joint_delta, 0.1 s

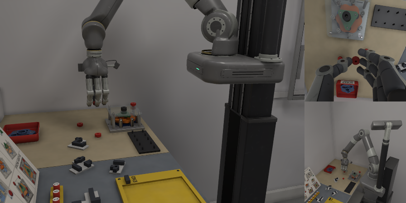R joints 34 38 28 116 -41 39 -97, 534 -89 140, 0 0 -100, -20 98 0, 19, tips 0 -20 175, 30 16 176, 0 22 178, -30 16 176. Torso joints 873. Base. Camera 500 1081 467, -16 -95 -28, -99 16 2

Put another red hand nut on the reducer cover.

R558492558546440495275485t500505498i500500500m500491497r500500500 B500500500
